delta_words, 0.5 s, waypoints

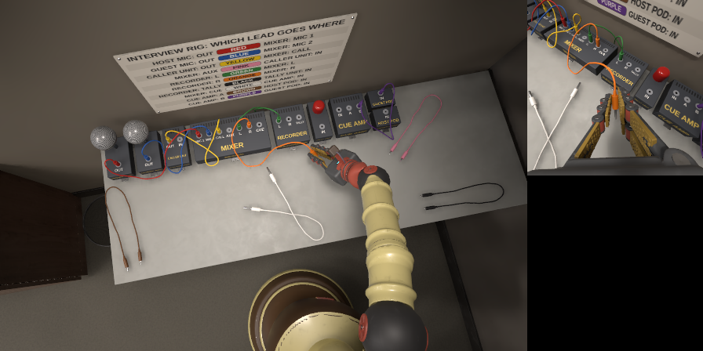R 160 1156 320, -43 76 48, 66 -10 74, 12. Base. Camera 1294, -1 98 21, 100 1 0

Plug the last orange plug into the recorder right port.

R left 52 up 24 away 79 tipaway 21 cw 13 tipleft 22 close 12 B500500500
